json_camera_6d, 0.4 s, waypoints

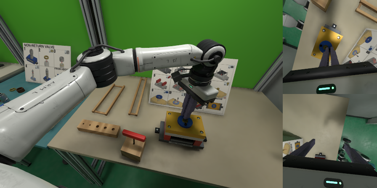R 470 106 307, 0 77 64, -22 63 -75, 128. L 185 86 482, 0 77 64, -37 -59 72, 8. Base. Camera 502, 0 -77 -64
{"right": {"position": [0.470, 0.106, 0.307], "rotation": [0.976, 0.141, -0.166, -0.218, 0.626, -0.749], "gripper": 0.128}, "left": {"position": [0.185, 0.086, 0.482], "rotation": [-0.930, 0.233, -0.283, -0.367, -0.594, 0.716], "gripper": 0.008}, "base": [0.000, 0.000, 0.000]}

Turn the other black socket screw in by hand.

{"right": {"position": [0.470, 0.106, 0.307], "rotation": [0.976, 0.141, -0.166, -0.218, 0.626, -0.749], "gripper": 0.128}, "left": {"position": [0.185, 0.085, 0.481], "rotation": [-0.856, 0.329, -0.398, -0.517, -0.547, 0.659], "gripper": 0.023}, "base": [0.000, 0.000, 0.000]}
